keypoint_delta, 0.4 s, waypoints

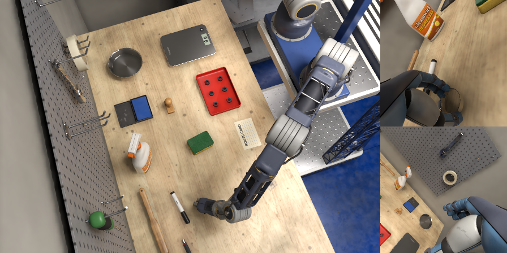R 147 817 819, 0 100 0, -95 0 -32, 81, tips 13 -10 103, 18 89 104, 3 90 105, -11 90 102. L 31 1482 245, 0 100 0, 95 0 -31, 36, tips 12 -16 104, 20 -65 105, 5 -63 105, -8 -35 50. Camera 1503, -2 93 36, 100 2 0

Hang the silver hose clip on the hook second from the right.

R500500500500500500500500500 L499483499496500502505500500t501499500i500501500m500501500r500501502
